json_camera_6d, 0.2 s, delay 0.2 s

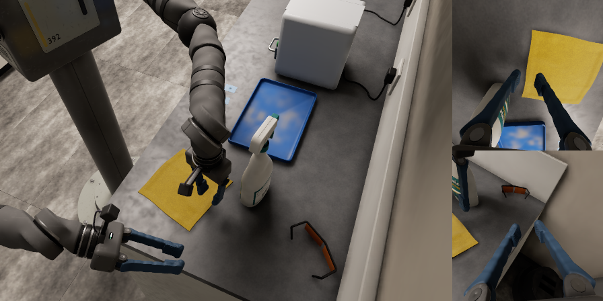R -105 225 745, 92 27 28, 13 47 -87, 30. L -41 108 900, -1 59 81, -79 -50 36, 30. Camera 859, 1 -59 -81
{"right": {"position": [-0.105, 0.225, 0.745], "rotation": [0.372, -0.841, -0.392, 0.132, 0.466, -0.875], "gripper": 0.030}, "left": {"position": [-0.041, 0.108, 0.900], "rotation": [-0.619, 0.631, -0.468, -0.785, -0.503, 0.360], "gripper": 0.030}}

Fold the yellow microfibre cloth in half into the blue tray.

{"right": {"position": [-0.105, 0.225, 0.745], "rotation": [0.372, -0.842, -0.390, 0.132, 0.464, -0.876], "gripper": 0.030}, "left": {"position": [-0.041, 0.121, 0.927], "rotation": [-0.612, 0.639, -0.466, -0.791, -0.501, 0.352], "gripper": 0.030}}
